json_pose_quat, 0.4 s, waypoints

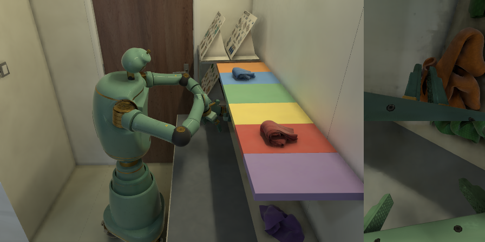R 530 -52 986, 33 29 -90, 67 -75 0, 110. L 753 163 937, 98 -1 -21, -21 0 -98, 11. Base. Camera 396 -1387 1767, -3 87 -49, 100 1 -3
{"right": {"position": [0.530, -0.052, 0.986], "rotation": [0.079, -0.910, -0.347, -0.211], "gripper": 0.110}, "left": {"position": [0.753, 0.163, 0.937], "rotation": [0.442, -0.547, 0.553, -0.447], "gripper": 0.011}, "base": [0.000, 0.000, 0.000]}

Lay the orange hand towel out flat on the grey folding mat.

{"right": {"position": [0.531, -0.052, 0.986]}, "left": {"position": [0.756, 0.164, 0.939], "gripper": 0.006}}
